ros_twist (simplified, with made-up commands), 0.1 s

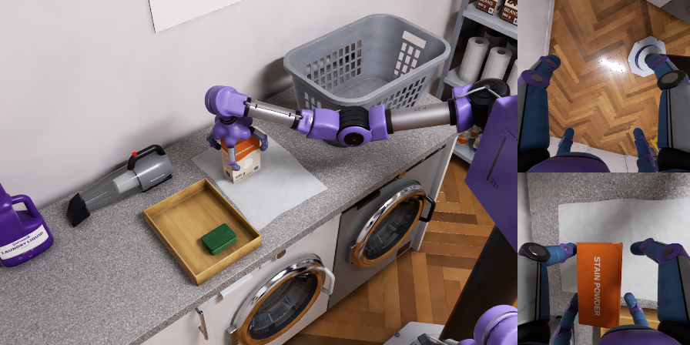R 692 -568 127, -20 -25 -95, 34 89 -31, 132, tips 0 -75 179, 77 0 179, 0 77 179, -76 0 179. L 444 406 257, 0 0 -100, 0 -100 0, 195, tips 0 110 179, 110 0 179, 0 -110 179, -110 0 179. Camera 886 667 1266, -14 -69 -71, -97 23 -3

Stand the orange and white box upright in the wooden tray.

right_twist: {linear: {x: 0.000, y: 0.000, z: 0.000}, angular: {x: 0.00, y: 0.00, z: 0.00}}
right_gripper: {position: 0.124}
right_thumb: {thumb_x: 0.000, thumb_y: 0.017, thumb_z: 0.000}
right_index: {index_x: -0.015, index_y: 0.000, index_z: 0.000}
right_middle: {middle_x: 0.000, middle_y: -0.015, middle_z: 0.000}
right_ring: {ring_x: 0.018, ring_y: 0.000, ring_z: 0.000}
left_twist: {linear: {x: 0.000, y: 0.000, z: 0.000}, angular: {x: 0.00, y: 0.00, z: 0.00}}
left_gripper: {position: 0.195}
left_thumb: {thumb_x: 0.000, thumb_y: 0.000, thumb_z: 0.000}
left_index: {index_x: 0.000, index_y: 0.000, index_z: 0.000}
left_middle: {middle_x: 0.000, middle_y: 0.000, middle_z: 0.000}
left_ring: {ring_x: 0.000, ring_y: 0.000, ring_z: 0.000}
